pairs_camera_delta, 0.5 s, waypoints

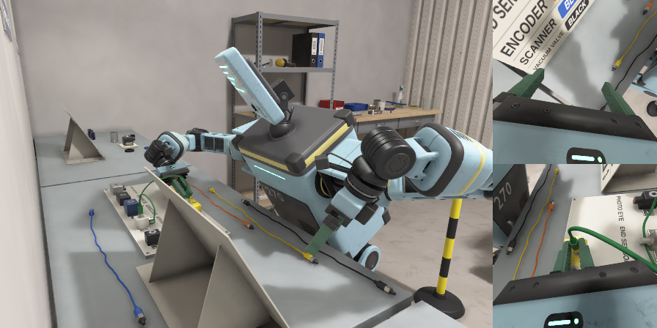R -208 101 1188, 60 69 -40, -69 18 -70, 16. L 157 143 688, -39 78 49, 55 -23 80, 110. Base. Camera 1354, 1 -96 -27

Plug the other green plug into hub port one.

R: position x=+0 y=+10 z=+3 grip=-16 | L: position x=+0 y=+0 z=+0 | base forward=+0 left=+0 turn_left=+0.0
